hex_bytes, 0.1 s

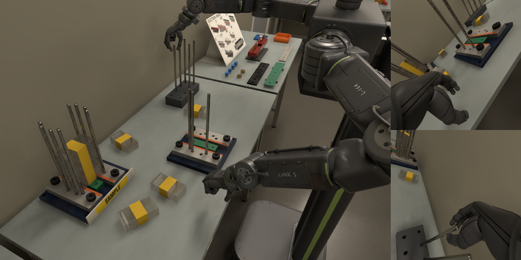R -92 429 1165, 1 100 0, -99 0 -16, 17, tips 13 24 104, 20 53 106, 5 54 105, -8 34 55, -18 32 50. L 72 617 499, 0 100 0, 76 0 -65, 43, tips 13 -11 104, 20 -67 105, 5 -67 105, -8 -34 55, -18 -33 50. Base. Camera 691, 0 61 79, 100 -1 0

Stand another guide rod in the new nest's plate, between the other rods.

800800800800800800E148018178008007E38008007E8800800800800800800800800800800800800800794800800800800800800800800800800800800800800800800800800
